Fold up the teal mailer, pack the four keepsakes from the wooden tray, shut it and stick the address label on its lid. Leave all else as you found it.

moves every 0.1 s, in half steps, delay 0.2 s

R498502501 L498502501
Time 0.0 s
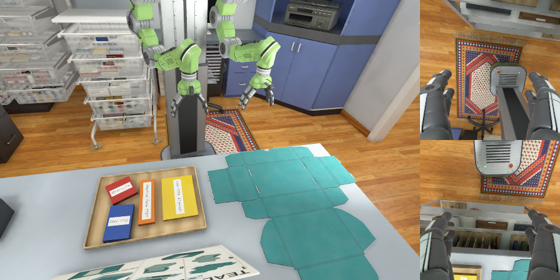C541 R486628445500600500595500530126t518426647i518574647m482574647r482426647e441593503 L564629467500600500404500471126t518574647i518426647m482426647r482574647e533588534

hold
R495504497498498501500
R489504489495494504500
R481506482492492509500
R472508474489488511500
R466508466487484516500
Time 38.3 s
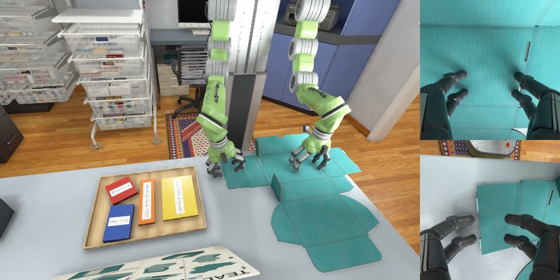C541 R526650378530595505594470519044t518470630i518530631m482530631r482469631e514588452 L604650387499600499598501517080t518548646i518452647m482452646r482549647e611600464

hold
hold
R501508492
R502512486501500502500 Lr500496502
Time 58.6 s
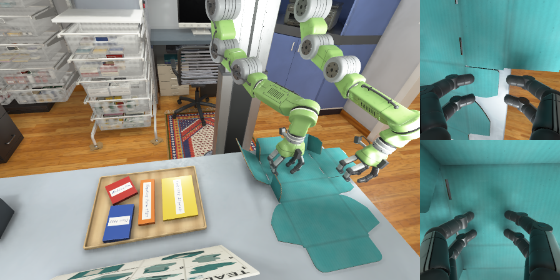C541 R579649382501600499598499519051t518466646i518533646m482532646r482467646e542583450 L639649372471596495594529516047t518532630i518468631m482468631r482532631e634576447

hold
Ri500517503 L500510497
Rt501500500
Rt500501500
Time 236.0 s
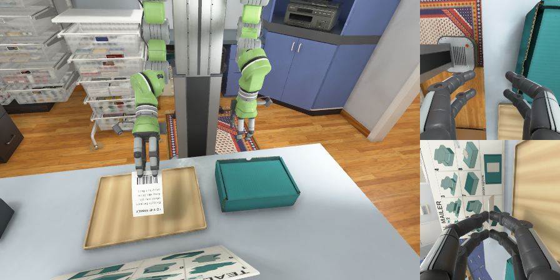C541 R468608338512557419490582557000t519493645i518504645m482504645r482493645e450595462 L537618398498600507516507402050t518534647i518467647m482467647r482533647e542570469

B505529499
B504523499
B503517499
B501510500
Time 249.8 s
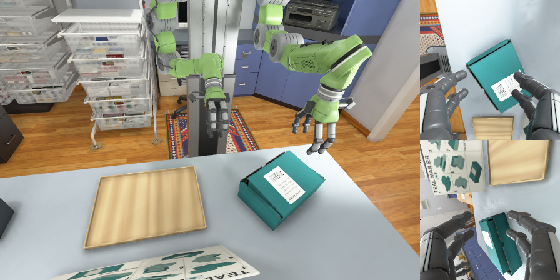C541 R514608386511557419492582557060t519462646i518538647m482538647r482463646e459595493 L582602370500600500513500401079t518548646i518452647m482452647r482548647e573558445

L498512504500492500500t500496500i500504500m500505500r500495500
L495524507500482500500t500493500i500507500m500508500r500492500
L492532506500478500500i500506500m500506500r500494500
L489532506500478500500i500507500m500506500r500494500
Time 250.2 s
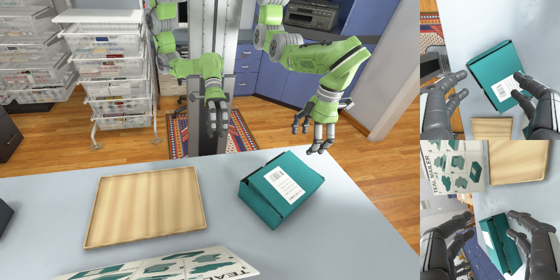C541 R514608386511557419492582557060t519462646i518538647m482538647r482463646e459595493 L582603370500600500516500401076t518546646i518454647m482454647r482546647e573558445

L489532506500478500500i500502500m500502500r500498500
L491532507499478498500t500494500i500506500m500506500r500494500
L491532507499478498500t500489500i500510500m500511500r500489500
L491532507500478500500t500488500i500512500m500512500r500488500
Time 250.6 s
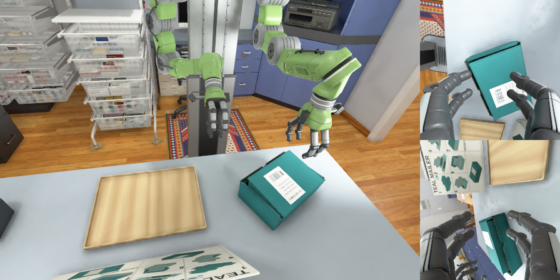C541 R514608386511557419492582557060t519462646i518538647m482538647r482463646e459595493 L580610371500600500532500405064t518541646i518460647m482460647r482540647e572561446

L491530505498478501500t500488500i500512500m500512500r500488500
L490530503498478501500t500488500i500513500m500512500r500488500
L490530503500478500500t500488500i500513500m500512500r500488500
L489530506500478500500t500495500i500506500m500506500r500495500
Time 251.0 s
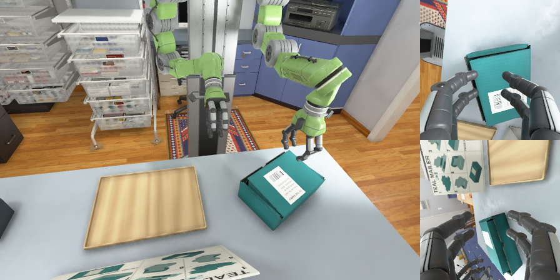C541 R514608386511557419492582557060t519462646i518538647m482538647r482463646e459595493 L578616372500600500547500412037t518526647i518473647m482473647r482527647e571564448

L488536507500480500500t500495500i500506500m500506500r500494500
L488538507500482500500t500495500i500506500m500506500r500494500
L492528506
L498512504t500495500i500506500m500506500r500494500
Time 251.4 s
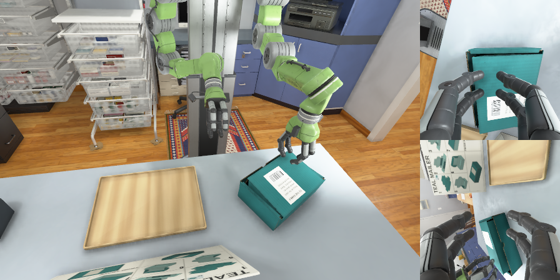C541 R514608386511557419492582557060t519462646i518538647m482538647r482463646e459595493 L576623372500600500559500419018t518517647i518483647m482483647r482518647e570567449

Lt500495500i500506500m500506500r500494500
Lt500495500i500506500m500506500r500494500
Lt500495500i500507499m500506499r500494499
L500502503t500495500m500505499r500494499
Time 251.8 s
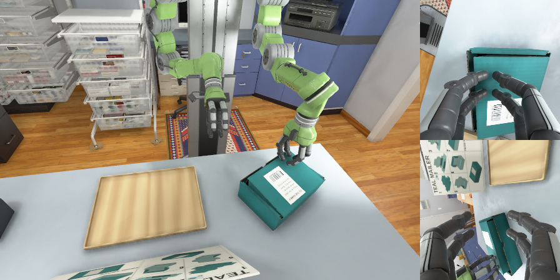C541 R514608386511557419492582557060t519462646i518538647m482538647r482463646e459595493 L576625373500600501562500421006t518511647i518489647m482489647r482511647e570568450

L500506503t500498499i500505498m500504498r500496498
L502510503t500494497i500511495m500510496r500490496
L502512503t500489495i500517492m500516493r500484493
L501514504500498500500t500488494i500518491m500518491r500483491
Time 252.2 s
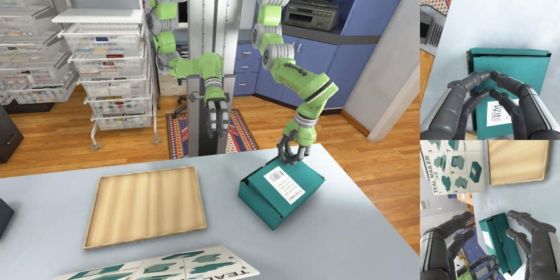C541 R514608386511557419492582557060t519462646i518538647m482538647r482463646e459595493 L576625373500600500562500421000t518507647i518493647m482493647r482507647e569568450

L500514503m500517492r500483492
L500514503
L498512501
L498512501
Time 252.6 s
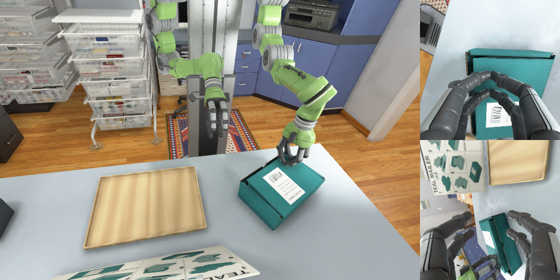C541 R514608386511557419492582557060t519462646i518538647m482538647r482463646e459595493 L576628373500600501562500422000t518506646i518495646m482495646r482505646e570569450

L498512501
L500514503
L500514503
L498512504
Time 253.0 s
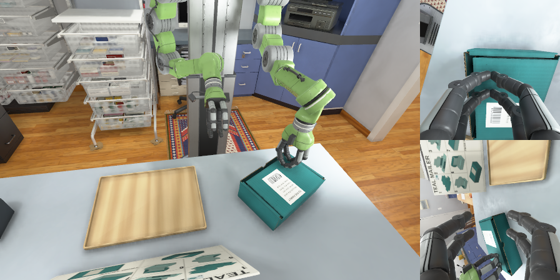C541 R514608386511557419492582557060t519462646i518538647m482538647r482463646e459595493 L576630373500600501562500422000t518506646i518495646m482495646r482506646e570570450

L498512504
L497514502
L497516502
L497520502500500500500
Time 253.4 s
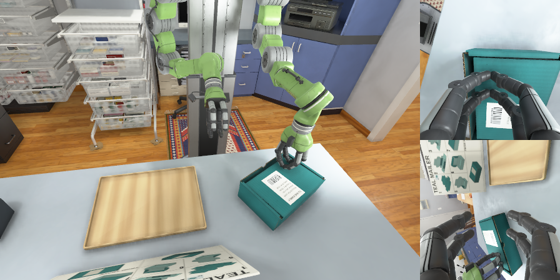C541 R514608386511557419492582557060t519462646i518538647m482538647r482463646e459595493 L576632373500600500562500422000t518506646i518495646m482495646r482505646e569571450

hold
hold
hold
hold
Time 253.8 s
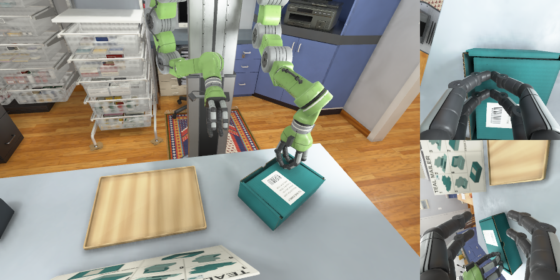C541 R514608386511557419492582557060t519462646i518538647m482538647r482463646e459595493 L576632373500600499562499422000t518506646i518495646m482495646r482505646e569571450

L498516504
L498510504
L498506504
L498500504
L498496504
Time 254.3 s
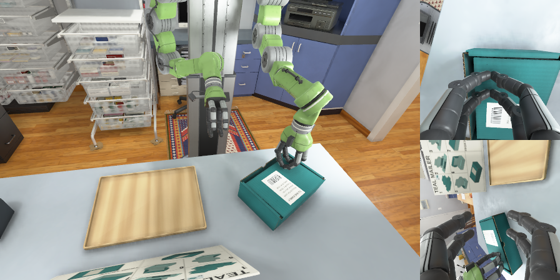C541 R514608386511557419492582557060t519462646i518538647m482538647r482463646e459595493 L576632373500600500562499422000t518506646i518495646m482495646r482505646e569571451

L498490504
L500482503
L500476503t500489495i500517492
L500460503t500494497i500510495m500510495r500490495
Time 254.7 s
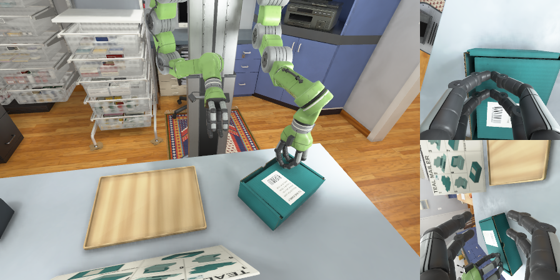C541 R514608386511557419492582557060t519462646i518538647m482538647r482463646e459595493 L575631374500600500562500422000t518506646i518495646m482495646r482505646e569571451

L501442504t500498499i500503498m500503498r500497498
L506432511t500508500i500491500m500491500r500508500
L513432520t500503500i500496500m500496500r500503500
L525436539t500507500i500491500m500492500r500508500
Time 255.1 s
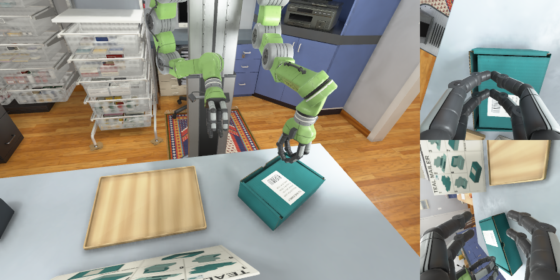C541 R514608386511557419492582557060t519462646i518538647m482538647r482463646e459595493 L575623374500600500562500422000t518507646i518495646m482494646r482506647e569568451

L536440556t500503500i500496500m500497500r500504500
L544442562t500508500i500491500m500492500r500509500
L542444556t500511500i500488500m500488500r500512500
L527466535t500515500i500484500m500484500r500516500
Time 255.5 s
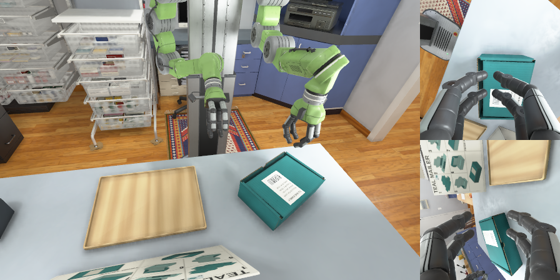C541 R514608386511557419492582557060t519462646i518538647m482538647r482463646e459595493 L579610379500600499562499422008t518513646i518488646m482488646r482512646e571563457

L511488514t500517500i500482500m500482500r500518500
Lt500518500i500481500m500481500r500519500
Lt500514500i500485500m500485500r500515500
Lt500508500r500509500
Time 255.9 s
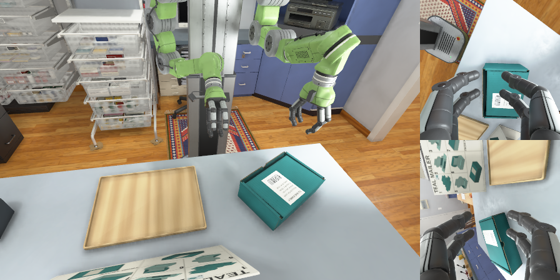C541 R514608386511557419492582557060t519462646i518538647m482538647r482463646e459595493 L586601388500600499562500422042t518529646i518472646m482472646r482528646e572559462

hold
hold
L499500506
L498502504
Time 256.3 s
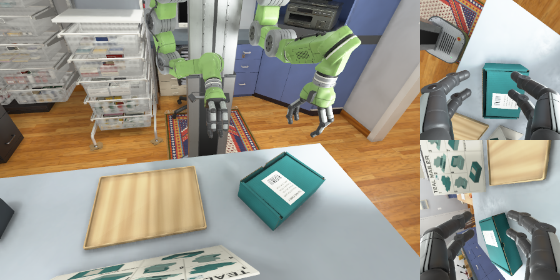C541 R514608386511557419492582557060t519462646i518538647m482538647r482463646e459595493 L586601388500600500562500422069t518543646i518458646m482458646r482542646e572559462

hold
hold
hold
hold
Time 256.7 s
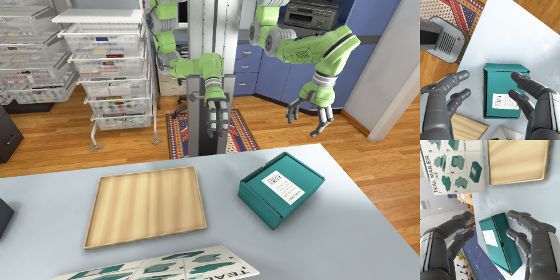C541 R514608386511557419492582557060t519462646i518538647m482538647r482463646e459595493 L586601388500600500562500422070t518543646i518457646m482457646r482543646e572559462

hold
hold
hold
hold
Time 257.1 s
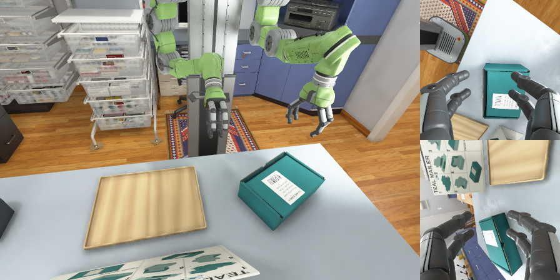C541 R514608386511557419492582557060t519462646i518538647m482538647r482463646e459595493 L586601388500600500562500422070t518543646i518457646m482457646r482543646e572559462

hold
hold
hold
hold
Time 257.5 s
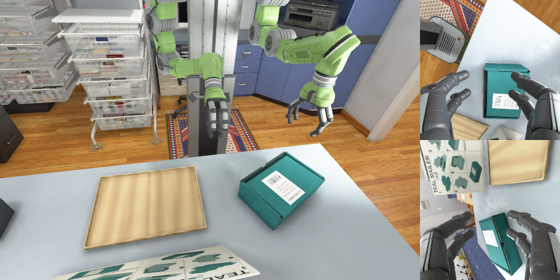C541 R514608386511557419492582557060t519462646i518538647m482538647r482463646e459595493 L586601388500600500562500422070t518543646i518457646m482457646r482543646e572559462

done
